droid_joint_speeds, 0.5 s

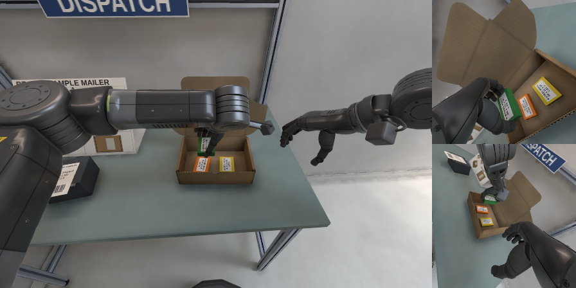R joints 69 75 -43 127 93 -72 12, 389 -241 181, 4 6 -100, 77 64 7, 68, tips 15 5 125, 21 88 125, 4 88 126, -12 87 122, -27 88 109. L joints 103 8 -92 98 60 -101 75, 482 -7 132, 2 34 -94, -100 6 0, 67, tips 16 -7 125, 21 -89 125, 5 -89 126, -12 -81 122, -27 -84 109. Torso joints 277. Base. Head -4 40. Camera 103 -8 491, 72 -5 -69, -7 -100 0

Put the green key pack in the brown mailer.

[-0.17, 0.22, -0.01, -0.02, -0.35, 0.41, 0.52, 0.37, -0.002, 0.004, 0.000, 0.000, -0.005, 0.000, 0.000, -0.001, -0.002, 0.000, 0.000, 0.000, 0.000, -0.003, 0.001, -0.27, -0.38, -0.12, -0.40, -0.23, 0.11, 0.06, 0.46, 0.000, 0.000, 0.000, 0.000, 0.000, 0.000, 0.000, 0.000, 0.000, 0.000, 0.000, 0.000, 0.000, 0.000, 0.000, -0.002, 0.000, 0.000, 0.000, 0.00, 0.00]
